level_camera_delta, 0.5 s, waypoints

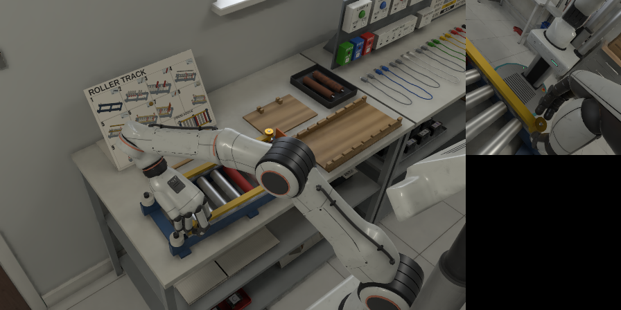R -121 993 749, 0 100 0, 80 0 -60, 33, tips 21 40 176, 33 94 178, 9 96 178, -14 57 93, -30 55 84. Base. Camera 1106, 0 70 72, 100 0 0

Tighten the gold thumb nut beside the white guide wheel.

R500499499500437500472t502522493i499489497m500488496r500501495l501502496 B500500500
